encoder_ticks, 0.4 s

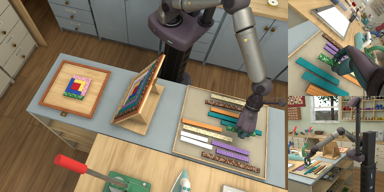R joints -88 58 -19 65 -21 36 66, 280 647 956, 0 0 -100, 87 49 0, 17, tips 15 31 125, 24 62 126, 6 63 125, -10 43 56, -22 42 51. Torso joints 745. Base. Camera 819 525 1894, -33 -31 -89, -70 72 1
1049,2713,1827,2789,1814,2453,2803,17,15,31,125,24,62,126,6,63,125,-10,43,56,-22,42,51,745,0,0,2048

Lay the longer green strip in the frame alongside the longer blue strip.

1061,2591,1806,2907,1820,2471,2797,2,16,42,121,23,56,124,6,58,123,-10,43,56,-21,41,52,745,0,0,2048
